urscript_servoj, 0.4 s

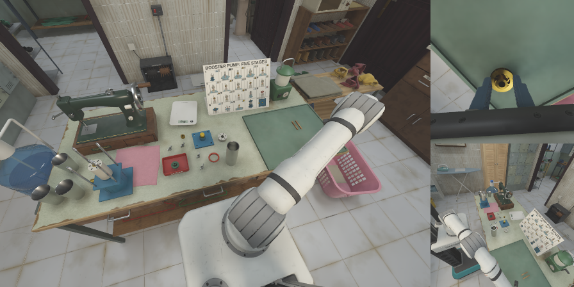R joints 67 68 61 0 51 -123, 333 -640 34, 0 0 -100, 83 -55 0, 33. Torso joints 580. Base. Camera -7 128 801, 56 -17 -81, -30 -96 0
servoj([1.1681, 1.1939, 1.0619, 0.0024, 0.8889, -2.1535])
rq_move(178)
set_torso([0.580])
set_base([0.000, 0.000, 0.0000])

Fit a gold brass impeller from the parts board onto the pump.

rq_move(255)
